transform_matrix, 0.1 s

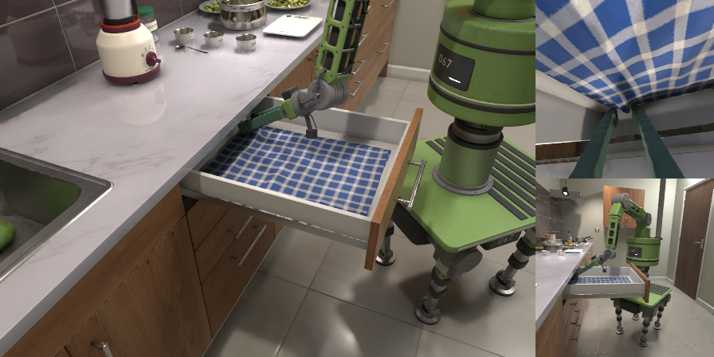R 729 -192 795, 42 -72 -55, 86 50 0, 36. Camera 1032 887 1440, -24 -75 -61, -94 33 -4
matrix: -0.278 0.864 0.420 0.729 0.474 0.503 -0.722 -0.192 -0.835 -0.002 -0.550 0.795; gripper: 0.036

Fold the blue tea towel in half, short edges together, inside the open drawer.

matrix: -0.277 0.863 0.421 0.729 0.476 0.504 -0.721 -0.192 -0.835 0.000 -0.551 0.795; gripper: 0.000
